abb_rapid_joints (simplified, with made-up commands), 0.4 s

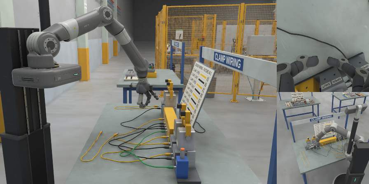R joints -72 62 -11 83 14 33 -43, 344 595 934, 5 14 -99, 12 98 15, 19, tips 0 -22 158, 30 124 157, 0 20 160, -30 125 157. Torso joints 971. Base. Camera 933 -948 1409, -37 90 -22, 92 38 0
MoveAbsJ [-71.9,62.2,-11.3,83.2,14.0,32.5,-42.9], v10, fine, tool0;
g_MoveTo 18.8;
Set_thumb [0.0,-22.2,157.6];
Set_index [30.3,124.5,156.7];
Set_middle [0.0,19.9,160.1];
Set_ring [-30.3,124.6,157.0];
Set_torso [970.8];
Set_base [0.0,0.0,0.0];

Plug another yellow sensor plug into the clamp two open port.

MoveAbsJ [-82.9,61.0,-23.1,91.8,26.3,32.4,-13.9], v150, fine, tool0;
g_MoveTo 18.9;
Set_thumb [0.0,-22.4,157.6];
Set_middle [0.0,19.8,159.4];
Set_ring [-30.3,124.2,157.6];
